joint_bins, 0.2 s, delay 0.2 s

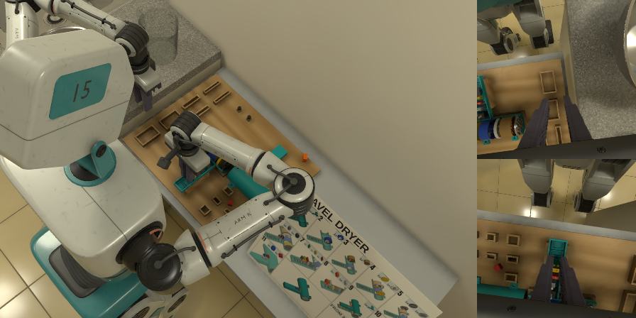R joints 98 17 -99 120 -86 80 -77, 303 -16 69, -1 0 -100, 2 100 0, 13. L joints 117 55 -103 129 108 -88 72, 334 205 156, 0 0 -100, 1 100 0, 28. Torso joints 363. Base. Camera -56 -466 1279, 37 29 -89, 72 -69 7

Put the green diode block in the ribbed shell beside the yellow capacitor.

127 128 127 128 127 127 129 0 128 128 128 128 128 128 128 55 128 128 128 128
